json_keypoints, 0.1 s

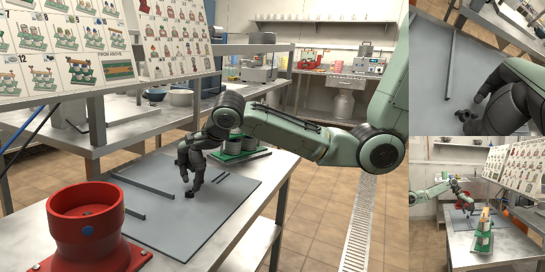R 595 -22 57, 0 0 -100, 71 -71 0, 20, tips 20 29 148, 20 84 150, 8 52 89, -13 48 80. Base. Camera 424 715 442, 17 -93 -31, -98 -19 4
{"arm": {"points": [594.4, -21.8, 177.2, 580.4, -8.0, 57.2, 608.6, -36.1, 57.3], "thumb": [19.7, 28.8, 148.2], "index": [20.0, 83.6, 149.8], "middle": [8.0, 51.9, 89.0], "ring": [-13.2, 48.1, 79.5]}, "base": [0.0, 0.0, 0.000]}

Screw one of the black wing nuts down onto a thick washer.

{"arm": {"points": [594.3, -21.8, 173.6, 580.2, -7.9, 53.5, 608.6, -36.2, 53.6], "thumb": [19.8, 28.0, 148.2], "index": [19.5, 83.9, 149.8], "middle": [8.0, 52.1, 89.6], "ring": [-13.2, 48.2, 80.0]}}
